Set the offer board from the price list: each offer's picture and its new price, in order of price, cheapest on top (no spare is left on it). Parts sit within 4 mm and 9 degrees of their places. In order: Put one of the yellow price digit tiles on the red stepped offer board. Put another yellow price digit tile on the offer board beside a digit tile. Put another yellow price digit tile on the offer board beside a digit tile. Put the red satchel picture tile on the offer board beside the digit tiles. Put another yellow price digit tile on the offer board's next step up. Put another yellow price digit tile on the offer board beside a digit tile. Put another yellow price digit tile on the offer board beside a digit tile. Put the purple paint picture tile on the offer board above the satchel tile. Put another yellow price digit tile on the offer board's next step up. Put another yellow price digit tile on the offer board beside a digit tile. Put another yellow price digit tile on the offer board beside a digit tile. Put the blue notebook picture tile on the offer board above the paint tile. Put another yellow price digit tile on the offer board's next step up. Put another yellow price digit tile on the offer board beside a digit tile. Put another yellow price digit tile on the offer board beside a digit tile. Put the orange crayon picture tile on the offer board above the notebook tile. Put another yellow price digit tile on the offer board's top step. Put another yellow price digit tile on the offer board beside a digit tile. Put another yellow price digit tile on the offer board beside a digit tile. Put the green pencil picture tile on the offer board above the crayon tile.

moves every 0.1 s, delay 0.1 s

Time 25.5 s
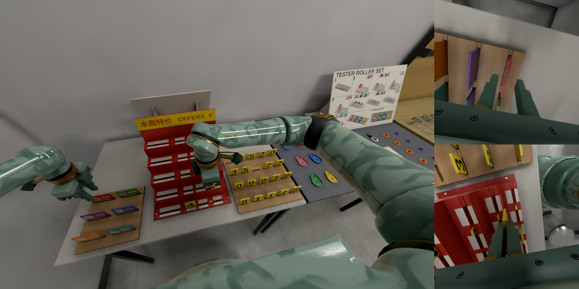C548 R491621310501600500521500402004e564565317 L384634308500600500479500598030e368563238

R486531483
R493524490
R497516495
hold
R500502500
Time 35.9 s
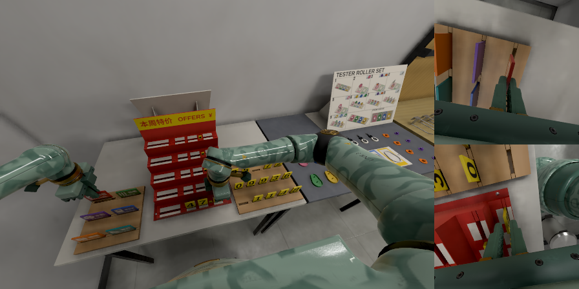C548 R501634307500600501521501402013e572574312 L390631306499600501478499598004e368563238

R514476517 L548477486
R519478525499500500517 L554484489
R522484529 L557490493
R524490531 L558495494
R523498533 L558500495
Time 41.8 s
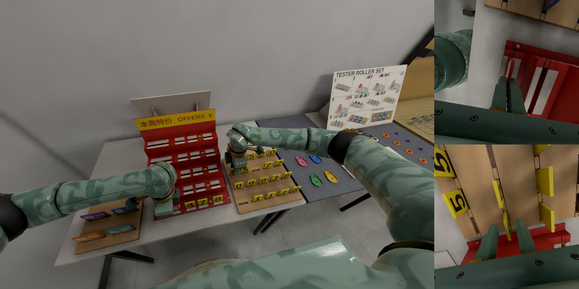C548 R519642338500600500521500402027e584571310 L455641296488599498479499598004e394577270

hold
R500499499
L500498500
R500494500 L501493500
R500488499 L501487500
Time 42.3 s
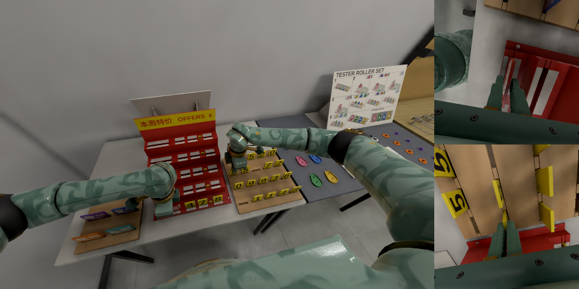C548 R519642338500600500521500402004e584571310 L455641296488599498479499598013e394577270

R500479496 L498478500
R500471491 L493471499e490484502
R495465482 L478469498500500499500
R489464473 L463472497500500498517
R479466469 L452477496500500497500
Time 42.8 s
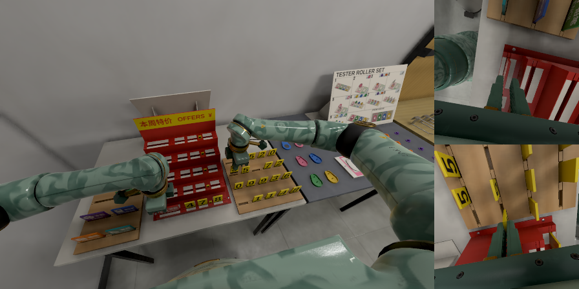C548 R518629334500600500521500402004e586565311 L451628295489599499479499598013e389569270

R470471470 L447483496500500497500
R462476474 L444489496500500498500
R457481478500500499500 L444494495500500498500
R453486482 L444499495500500498500
R451492485 L444504496500500498500
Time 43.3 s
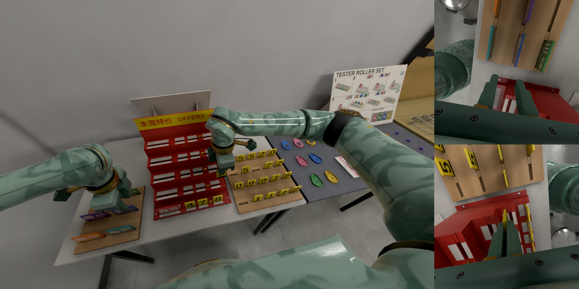C548 R501614320501600500521500402004e573561317 L423620294495600499479500598030e370560248

R451501487 L445510496500500498500
R452508489 L447516496500500498500
R460516491 L455522496
R470521493 L465524497501500499500
R484520496 L480521498501500499500
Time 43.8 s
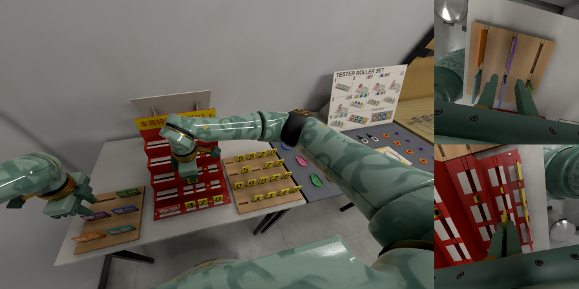C548 R476616314502600500521499402004e548563317 L395627292499600499479501598030e364556229

R494514499 L493515499
R499508500 L499508499
hold
hold
hold
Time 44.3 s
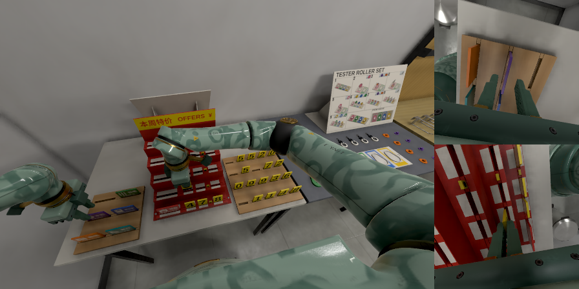C548 R471623312501600500521500402004e543567315 L389634292500600500479500598030e364558227

hold
hold
R501499499 L501499500
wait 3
R501503499
R501507499501500501500
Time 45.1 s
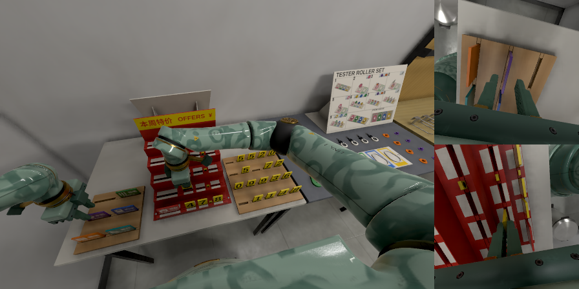C548 R471623312501600500521500402004e544567315 L390634292500600500479500598030e364558227

R501509499
R501510499
R500509500
R500507500
hold
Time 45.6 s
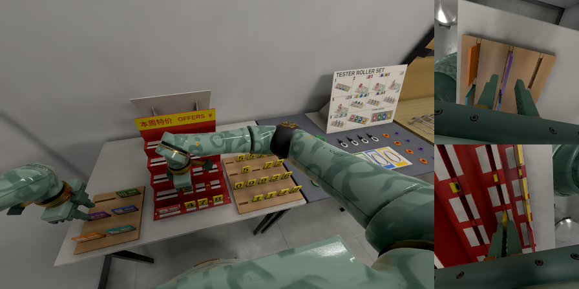C548 R472627312500600501521501402004e544570314 L390634292500600500479500598030e364558227

hold
hold
hold
R501500500500500500515
R501500500500500500509
hold
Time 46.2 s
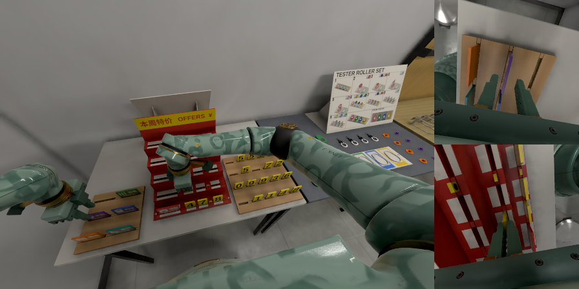C548 R472628312500600501521501402018e544570314 L390634292500600500479500598030e364558227

hold
R500499499
R500494499
R500488500
R502480500
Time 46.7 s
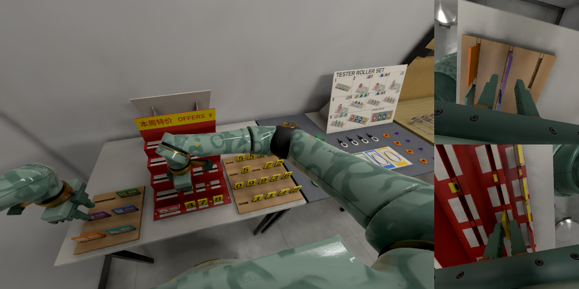C548 R472627312500600501521501402013e544570314 L390634292500600500479500598030e364558227

R507474501
R520472504
R533474506
R544480508
R550486510499500499500
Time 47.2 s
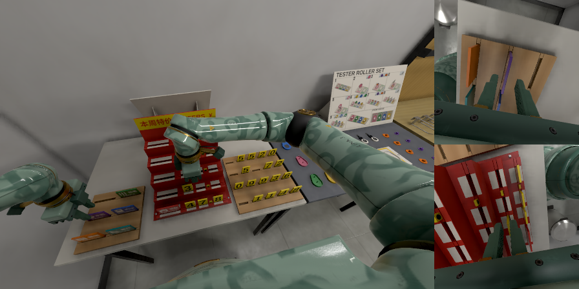C548 R485613315500600501521501402013e557561318 L390634292500600500479500598030e364558227

R553491510
R553494510499500499517
R553498511
R554501511
R554504510
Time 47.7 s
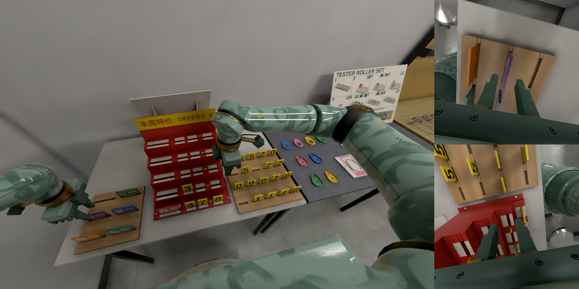C548 R513610320500600500521500402030e585557314 L390634292500600500479500598030e364558227

R553506510
R552508510
R553510510
R552511510
R552511510
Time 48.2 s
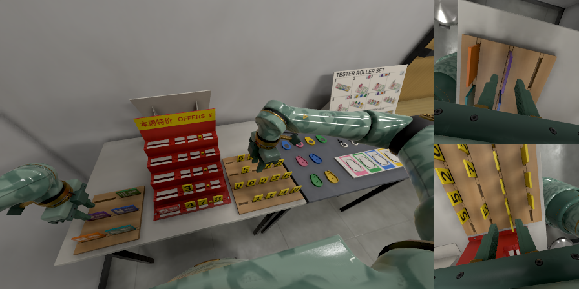C548 R539614325500600500521500402030e605556303 L390634292500600500479500598030e364558227

R551513510
R550515510
R549518510
R546520510500500500500
R539523508
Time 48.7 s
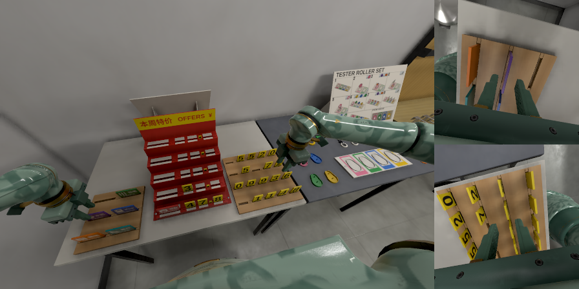C548 R568624331500600500522500402030e622553286 L390634292500600500479500598030e364558227

R530524506
R518520503 L500500500
R508514501
R502507500
R500502500
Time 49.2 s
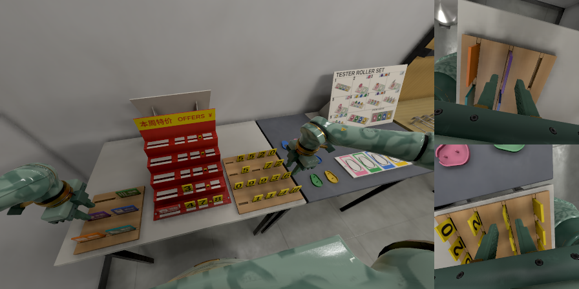C548 R577633333500600500522500402030e624554283 L390634292500600500479500598030e364558227

hold
hold
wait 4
R499508500499500500500
R499516501e496502506
R500517501e496503505
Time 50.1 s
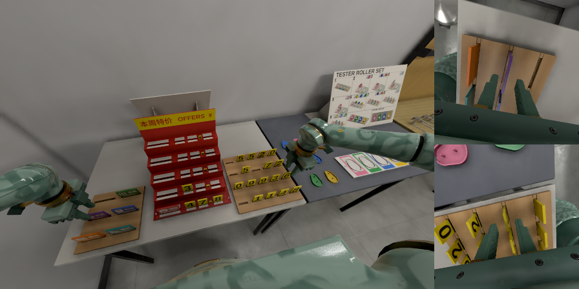C548 R577637333500600499522499402030e623555284 L390634292500600500479500598030e364558227

R501513500
R500509499
R500505499
hold
R500500500
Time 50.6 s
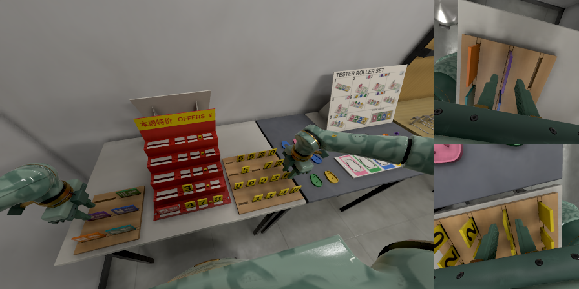C548 R577642333500600499522499402030e622557285 L390634292500600500479500598030e364558227

R500499500500500500470
hold
hold
hold
hold
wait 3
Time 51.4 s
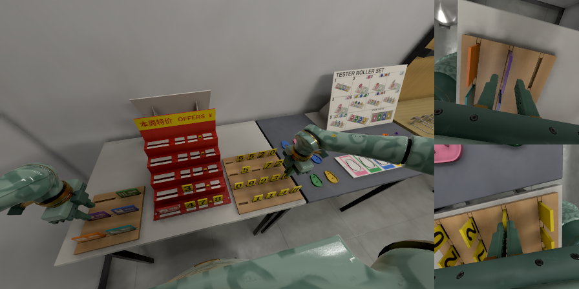C548 R577641333500600499522499402004e622557285 L390634292500600500479500598030e364558227

R500499500
R500494500
R500486500
R499475499
R496465499
R488459498
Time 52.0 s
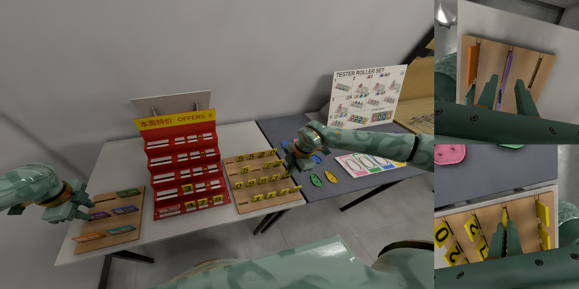C548 R577634333500600499522499402004e623553283 L390634292500600500479500598030e364558227

R478458495500500500500
R465465492
R454474491
R448482490
R447488489500500500500
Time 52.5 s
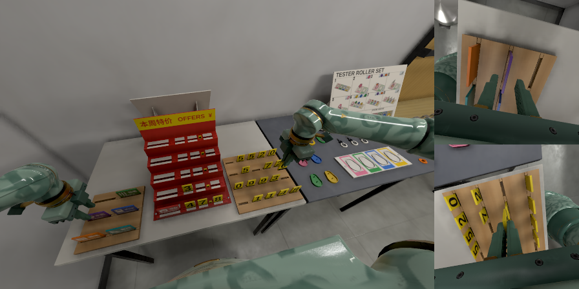C548 R562616331500600500521500402004e620551289 L390634292500600500479500598030e364558227

R447491488e468505532
R446491488
R446492489
R445493489
R446494489
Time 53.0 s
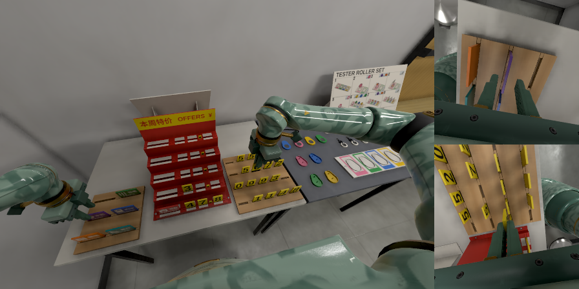C548 R533611325501600500521500402004e603555305 L390634292500600500479500598030e364558227

R446495488
R446498488
R446502488
R447507489501500500500
R450513490
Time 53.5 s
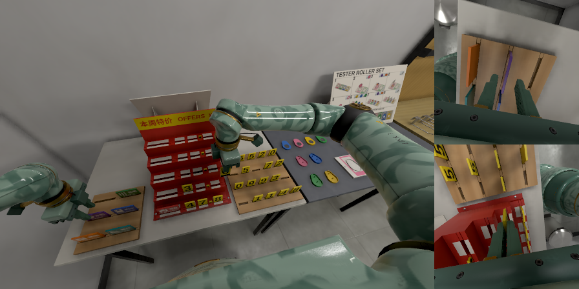C548 R501610318501600499521499402004e570559318 L390634292500600500479500598030e364558227

R457521491
R468526493
R482523496
R493516498
R499509500
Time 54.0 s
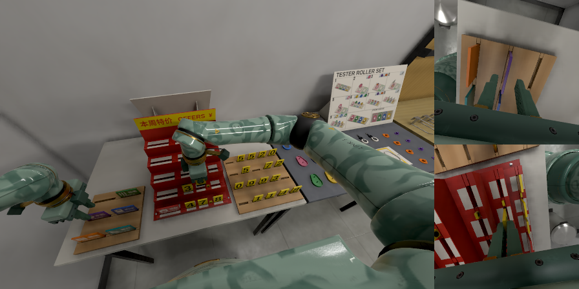C548 R483620314502600500521500402004e555565317 L390634292500600500479500598030e364558227

hold
hold
hold
hold
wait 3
R501504499500500501500
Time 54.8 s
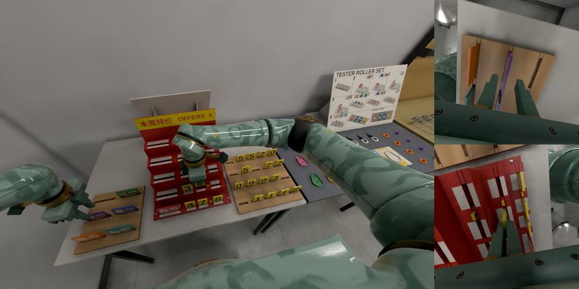C548 R483622315501600500521500402004e555566317 L390634292500600500479500598030e364558227

R501508499
R500510500
R500510500
R500508500
R501507500
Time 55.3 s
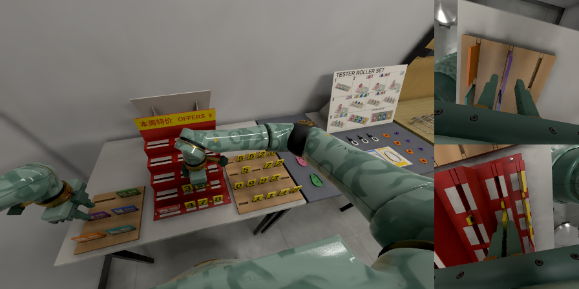C548 R483627315500600500521500402004e556569316 L390634292500600500479500598030e364558227

hold
hold
hold
R500500500500500500514
R500500500500500500509
hold
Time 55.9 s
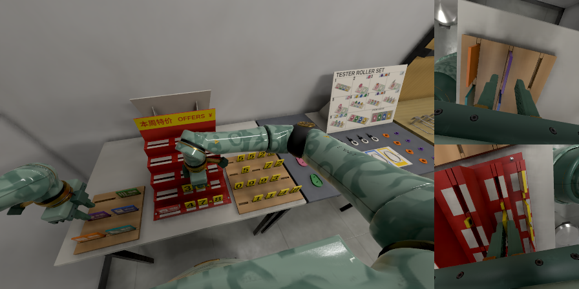C548 R483628315500600500521500402013e556570315 L390634292500600500479500598030e364558227

hold
R500497499
R500492499
R501485500
R503477501
R510473505
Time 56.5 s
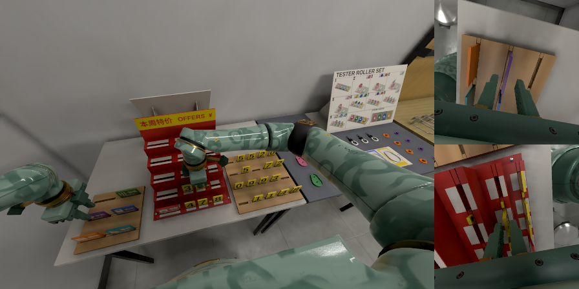C548 R483624315500600500521500402013e556567317 L390634292500600500479500598030e364558227

R522472511
R533478517
R541487521
R545497523500500500517
R546505524
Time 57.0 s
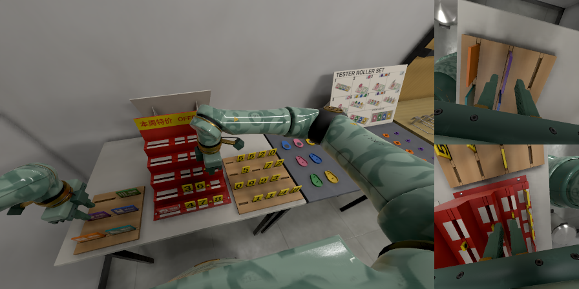C548 R499613323500600500521500402013e574559317 L390634292500600500479500598030e364558227

R545511523
R544515523499500499500
R542519522
R541523521
R535526518
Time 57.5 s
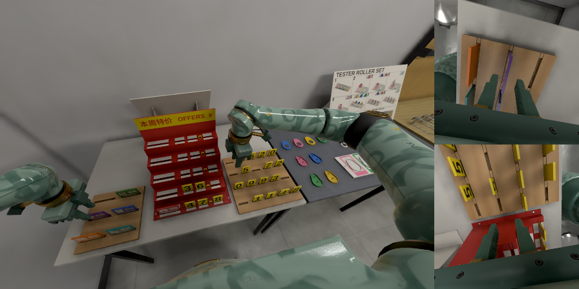C548 R522621335500600499522499402030e592561310 L390634292500600500479500598030e364558227

R527528514
R517525509
R508518504
R503511501
hold
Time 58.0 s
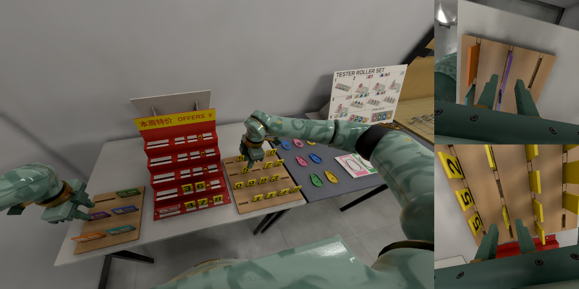C548 R533633341500600499522499402030e596565307 L390634292500600500479500598030e364558227

hold
hold
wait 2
R499499500
hold
hold
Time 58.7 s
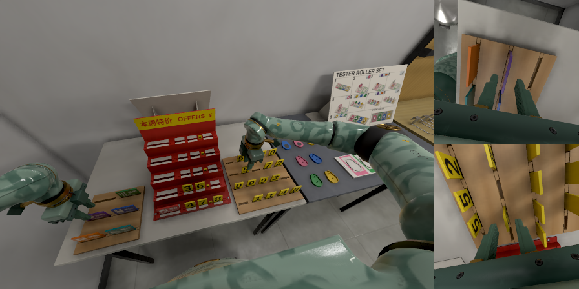C548 R533634341500600500522500402030e596565307 L390634292500600500479500598030e364558227

hold
R499508500
R499515500
R499516500
R500513500
R501509499
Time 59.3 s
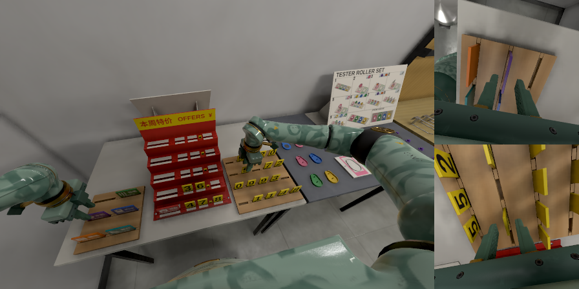C548 R532639341500600499522499402030e594568306 L390634292500600500479500598030e364558227

R500505499
hold
R500500500
R500500500500500500470
hold
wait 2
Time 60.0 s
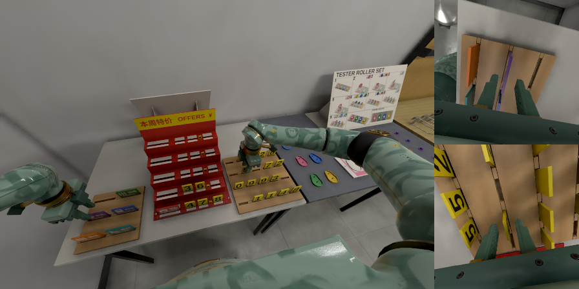C548 R532641341500600499522499402030e594569306 L390634292500600500479500598030e364558227

hold
hold
hold
hold
R501498500
R501493500
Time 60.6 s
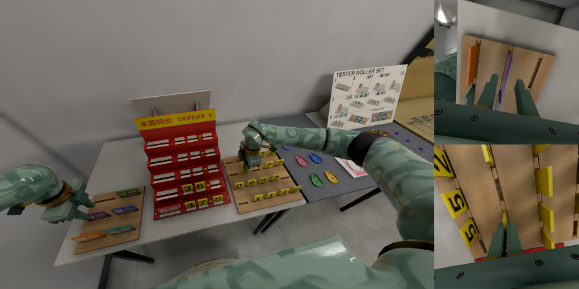C548 R532641341500600500522499402004e594569306 L390634292500600500479500598030e364558227

R500486499
R496475496
R492467492
R483462484
R474461477
